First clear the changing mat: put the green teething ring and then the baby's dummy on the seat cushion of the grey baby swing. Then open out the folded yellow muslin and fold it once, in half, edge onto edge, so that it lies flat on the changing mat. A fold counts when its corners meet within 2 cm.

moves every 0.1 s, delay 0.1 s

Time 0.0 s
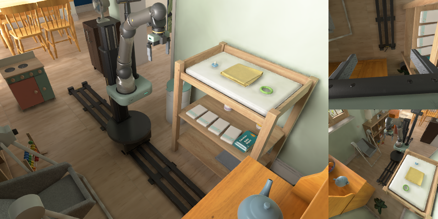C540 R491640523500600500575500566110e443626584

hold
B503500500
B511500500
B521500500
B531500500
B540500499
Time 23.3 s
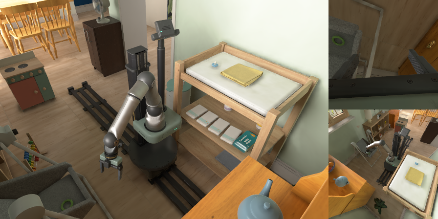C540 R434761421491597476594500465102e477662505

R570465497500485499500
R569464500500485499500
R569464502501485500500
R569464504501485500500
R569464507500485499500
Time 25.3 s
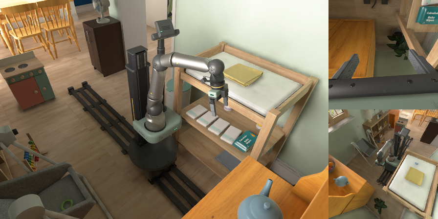C540 R576682471523596482562500578102e494654534

R540480564499482497500
R536482567499481498500
R529485571499481498500
R521488574499480498500
R513490577500480498500
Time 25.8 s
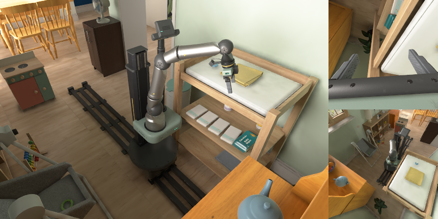C540 R594673510532594490530500596102e496654539

R506494578500480499500
R498497578500480500500
R493500578501480500500
R489502577501480500500
R487503577500481500500
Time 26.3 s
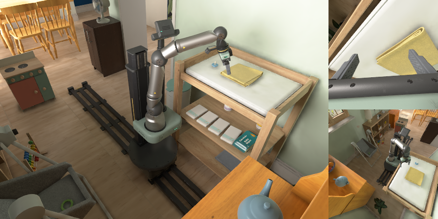C540 R593671554534594503491500600102e490653546

R488506577500481500500
R490511576500480501488
R492519570499479506500
R495524562497479509488
R498521546497483508500
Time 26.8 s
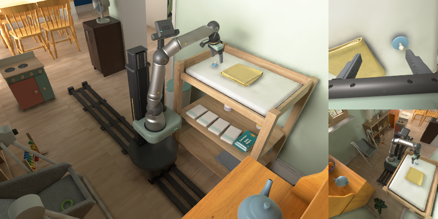C540 R587679594524597511454501589085e498654547

R499515530498489506500
R500508514499495503500
hold
hold
hold
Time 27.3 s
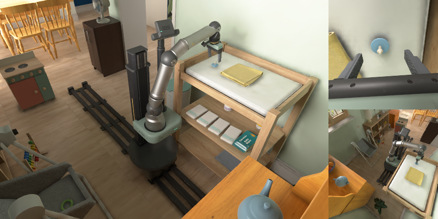C540 R587683602517598511445500583085e506656548

hold
hold
R503509499500499500500
R506518499
R506520499
R504518500
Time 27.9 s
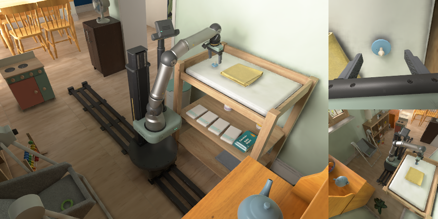C540 R589689601517598512444500583085e505656547

R503516500
R502514500
R501508500
hold
hold
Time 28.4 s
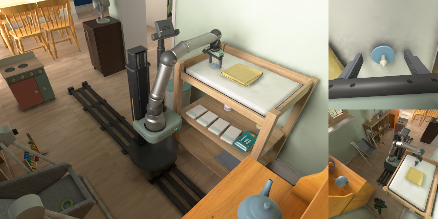C540 R590696601517598511444500583085e505655547

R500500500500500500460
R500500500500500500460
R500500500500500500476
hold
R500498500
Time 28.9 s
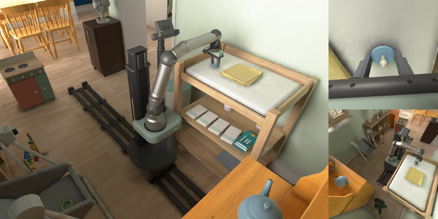C540 R590696601517598511444500583046e505655547

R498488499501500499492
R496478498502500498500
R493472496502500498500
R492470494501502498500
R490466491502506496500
